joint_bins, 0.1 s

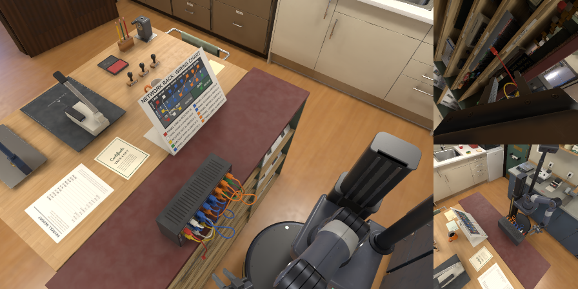R joints 13 62 103 98 -65 8, 368 -276 835, -21 -87 -45, 84 -40 38, 39. Torso joints 512. Base. Camera 574 -153 2005, -47 -33 -82, -58 82 0

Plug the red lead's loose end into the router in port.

131 128 127 129 132 121 97 128 128 128 128
